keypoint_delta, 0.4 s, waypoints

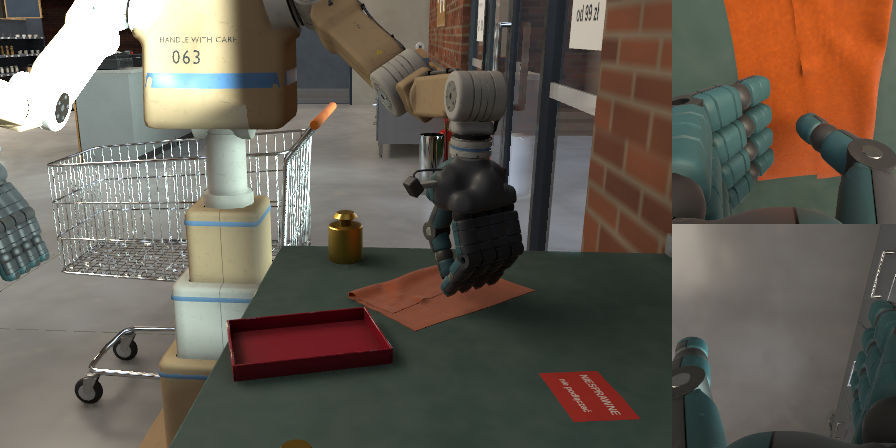R -577 324 962, 0 100 0, 100 0 -9, 156, tips 0 -96 181, 43 93 184, 14 93 184, -14 93 184, -43 93 184. L 190 349 949, -3 100 4, -53 -5 85, 24, tips 0 27 181, 43 -24 183, 14 -24 183, -14 -24 183, -43 -24 183. Camera 401, 0 28 96, 100 1 0

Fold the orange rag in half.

R500500500500500500500499500 L500503499497500504503501497t500500500i500500500m500500500r500500500l500500500
